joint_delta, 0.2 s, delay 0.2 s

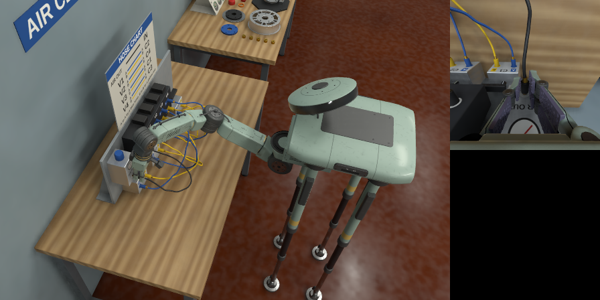R joints 5 112 -76 67 94 -106 64, 764 302 184, 20 0 -98, -2 100 -1, 15. Torso joints 580. Base. Camera 216 1169 1528, 15 -63 -76, -96 -28 4

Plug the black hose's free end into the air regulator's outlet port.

R496497497483487509488485 B500500500
